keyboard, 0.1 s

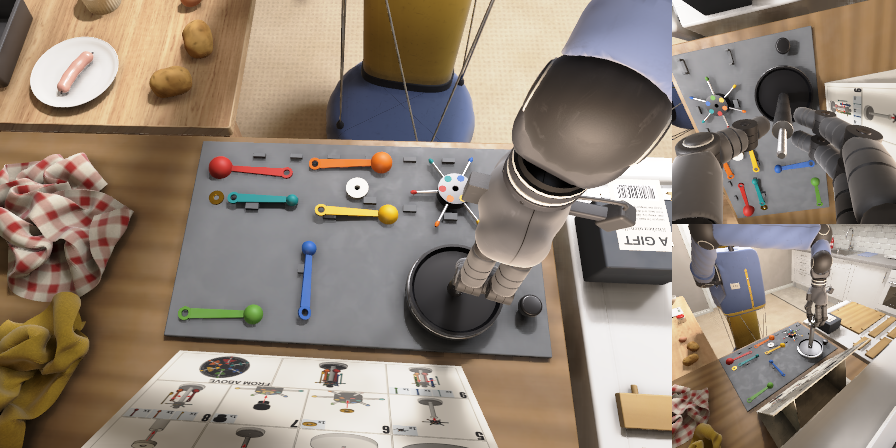R 144 499 170, 0 100 0, -31 0 -95, 26, tips 0 -28 177, 15 20 178, -15 20 178. Base. Camera 1555, -5 92 38, 100 5 0

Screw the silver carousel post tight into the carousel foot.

> q11 z3 thumb 0 2 0
